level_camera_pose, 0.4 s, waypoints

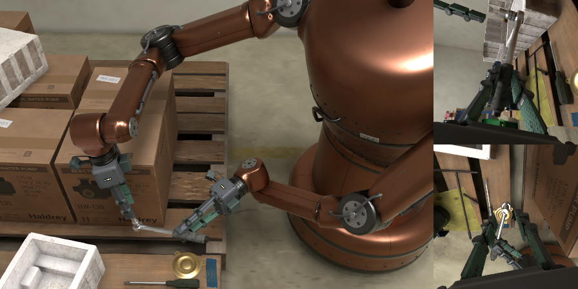R -242 901 674, 17 99 -4, -18 7 98, 40. L -93 974 640, -74 15 -65, 17 98 4, 25. Camera 1172, 0 71 71, 100 1 0
R440725418517599496482507598040 L477744410426515435517598504025

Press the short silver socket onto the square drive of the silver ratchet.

R438702419517598495482508598085 L474746411432539438519591536000
